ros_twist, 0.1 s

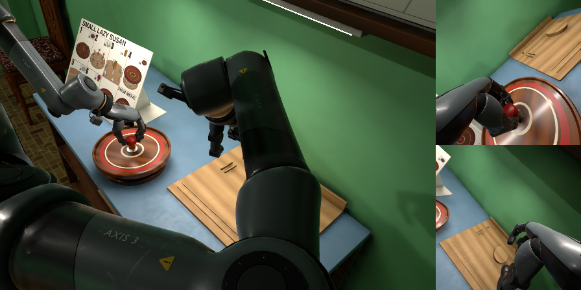R 479 -116 315, 0 0 -100, 94 34 0, 27, tips 17 17 108, 27 76 109, 6 44 75, -13 40 67. L 412 260 101, 0 0 -100, -100 6 0, 25, tips 18 -26 123, 25 -68 124, 6 -67 124, -14 -43 56. Base. Camera 126 -526 776, 47 59 -65, 80 -60 4

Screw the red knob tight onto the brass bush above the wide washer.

right_twist: {linear: {x: 0.000, y: 0.000, z: 0.000}, angular: {x: 0.00, y: 0.00, z: 0.00}}
right_gripper: {position: 0.027}
right_thumb: {thumb_x: 0.000, thumb_y: 0.000, thumb_z: 0.000}
right_index: {index_x: 0.000, index_y: 0.000, index_z: 0.000}
right_middle: {middle_x: 0.000, middle_y: 0.000, middle_z: 0.000}
right_ring: {ring_x: 0.000, ring_y: 0.000, ring_z: 0.000}
left_twist: {linear: {x: -0.005, y: -0.001, z: -0.002}, angular: {x: -0.01, y: 0.01, z: -1.98}}
left_gripper: {position: 0.010}
left_thumb: {thumb_x: 0.000, thumb_y: 0.000, thumb_z: 0.000}
left_index: {index_x: 0.000, index_y: 0.000, index_z: 0.000}
left_middle: {middle_x: 0.000, middle_y: 0.000, middle_z: 0.000}
left_ring: {ring_x: 0.000, ring_y: 0.000, ring_z: 0.000}
cmd_vel: {linear: {x: 0.000, y: 0.000}, angular: {z: 0.00}}
